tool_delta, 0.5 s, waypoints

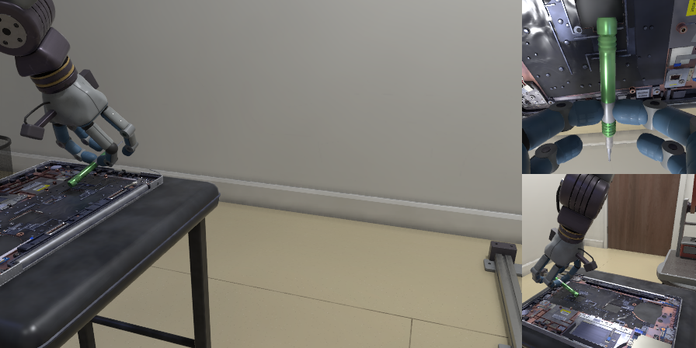R -256 233 742, 23 88 42, -89 1 46, 6, tips 18 -11 130, 18 11 130, -18 32 140, -18 -31 140. Camera 751, 0 34 94, 100 0 0

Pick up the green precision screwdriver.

R501515518491499489494t500505497i500493497m500500500r500500500
